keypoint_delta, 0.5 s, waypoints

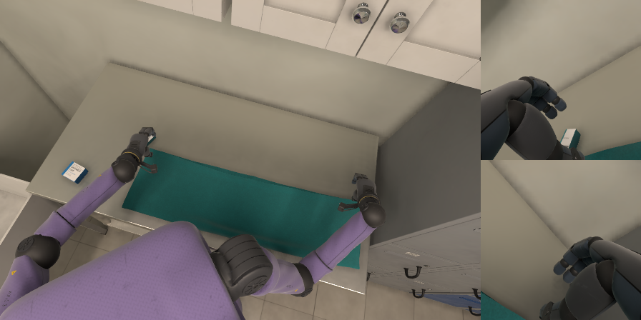R 475 942 329, 17 97 17, 25 -22 94, 40, tips 17 12 106, 26 68 106, 7 68 106. L -264 942 488, 12 91 39, 2 39 -92, 56, tips 17 -5 105, 26 -76 107, 7 -76 107. Camera 1034, 6 91 42, 100 -7 0

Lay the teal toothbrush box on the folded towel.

R500500500499501496501499505t500500500 L443511505549491483468520477t500500500i500500500m500500500
